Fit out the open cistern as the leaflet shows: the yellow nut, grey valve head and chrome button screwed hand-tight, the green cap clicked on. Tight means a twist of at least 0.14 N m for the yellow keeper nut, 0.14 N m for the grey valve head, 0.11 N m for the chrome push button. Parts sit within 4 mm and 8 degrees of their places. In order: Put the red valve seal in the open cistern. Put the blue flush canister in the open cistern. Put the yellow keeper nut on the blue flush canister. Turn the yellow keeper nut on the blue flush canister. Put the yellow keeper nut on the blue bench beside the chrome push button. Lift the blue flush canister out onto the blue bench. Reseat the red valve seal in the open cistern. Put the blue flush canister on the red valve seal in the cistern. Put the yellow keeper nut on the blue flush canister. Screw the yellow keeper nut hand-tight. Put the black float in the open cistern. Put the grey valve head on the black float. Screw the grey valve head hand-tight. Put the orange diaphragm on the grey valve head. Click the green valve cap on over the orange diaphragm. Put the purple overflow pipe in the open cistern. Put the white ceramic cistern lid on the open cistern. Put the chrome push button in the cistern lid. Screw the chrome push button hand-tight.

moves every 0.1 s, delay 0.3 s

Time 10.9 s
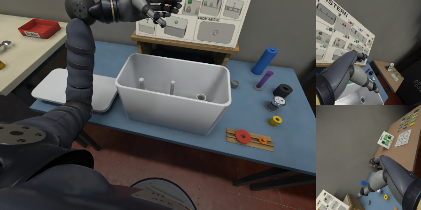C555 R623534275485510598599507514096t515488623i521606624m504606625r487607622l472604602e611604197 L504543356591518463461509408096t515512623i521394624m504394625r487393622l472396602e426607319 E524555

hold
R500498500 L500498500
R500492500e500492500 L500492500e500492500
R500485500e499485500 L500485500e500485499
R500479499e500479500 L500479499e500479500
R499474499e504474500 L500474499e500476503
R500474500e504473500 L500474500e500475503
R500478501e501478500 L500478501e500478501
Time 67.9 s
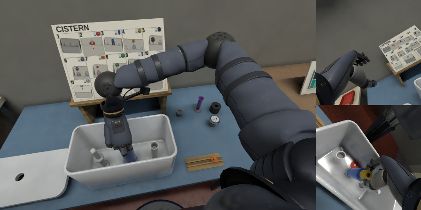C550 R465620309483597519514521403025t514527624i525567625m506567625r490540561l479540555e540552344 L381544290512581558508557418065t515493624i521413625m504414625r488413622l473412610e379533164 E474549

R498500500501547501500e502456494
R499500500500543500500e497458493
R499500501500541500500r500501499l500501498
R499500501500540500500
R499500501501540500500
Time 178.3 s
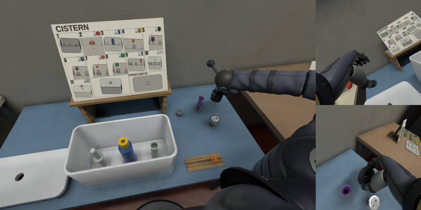C550 R571629383487596525589500546049t515513624i524577626m506577625r490542556l478541551e612556309 L369578276512581558508557419065t515494624i521414626m504413626r487413622l473413610e387577156 E474549

R449469481493488499500e486492519
R448474478493486499500e482490521 Le500498500
R447477477494484499500e480489521
R447480474494483498500
R447481473495482498500
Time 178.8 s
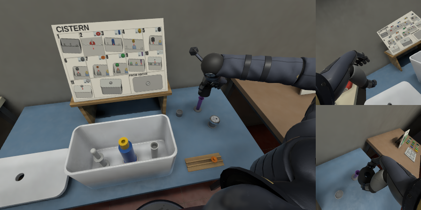C550 R546613374485598513579504562049t515513624i524577626m506577625r490542556l478541551e605553317 L369579276512581558508557419065t515494624i521414626m504413626r487413622l473413610e387577156 E474549

R447484471496482499500
R447486470497482500500e469489522
R447487469498482500500e466487522
R448488468499482500500
R448490467499482500500
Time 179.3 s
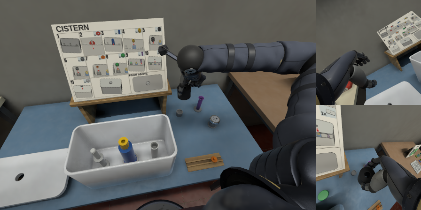C550 R518602359486599501555507583049t515513624i524577626m506577625r490542556l478541551e591547329 L369578276512581558509557419065t515494624i521414626m504413626r487413622l473413610e387577156 E474549

R448492466500482501500
R448493466501482502500e455491516
R449495465501482503500e455491513
R449498465501482504500e454495510
R449500465502483505500e451499507
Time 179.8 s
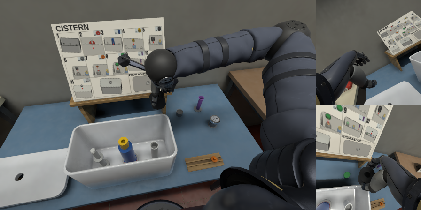C550 R490597341486599496524507597049t515513624i524577626m506577625r490542556l478541551e568542340 L369578276512581558509557419065t515494624i521414626m504413626r487413622l473413610e387577156 E474549

R449503465502483506500e451502504
R449506465502483506500e452505502
R450509466502484507500e453508499
R451513467501485508500e455512496
R454520468501486508500e459518495
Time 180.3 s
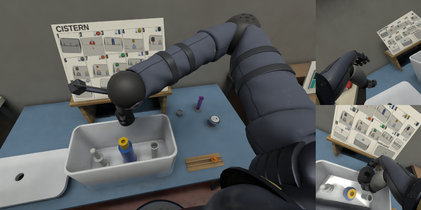C550 R462598322480598494492504600049t515513624i524577626m506577625r490542556l478541551e541542343 L369578276512581558509557419065t515494624i521414626m504413626r487413622l473413610e387577156 E474549

R459526472501487507500e463522493
R471528481500491506500e475521494
R483525490500495504500
R494516496
hold
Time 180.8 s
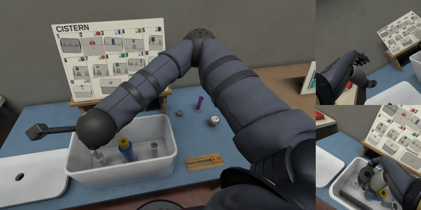C550 R439609306470595490468500595049t515513624i524577626m506577625r490542556l478541551e520551341 L369578276512581558509557419065t515494624i521414626m504413626r487413622l473413610e387577156 E474549

hold
hold
R500505501
R500510501
R501513501
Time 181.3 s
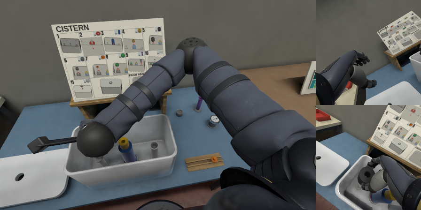C550 R437613305469594490466499594049t515513624i524577626m506577625r490542556l478541551e519554340 L369578276512581558509557419065t515494624i521414626m504413626r487413622l473413610e387577156 E474549

R501515500
R500520500
R500525500e497513498
R500526500e497512498
R500525500
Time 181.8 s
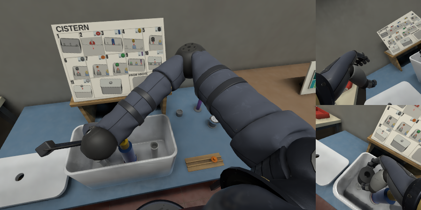C550 R437621305469594490466499594049t515513624i524577626m506577625r490542556l478541551e518559340 L369578276512581558509557419065t515494624i521414626m504413626r487413622l473413610e387577156 E474549

R501521500
R501516500501500501500
R501508500
R500503500500500500500
hold
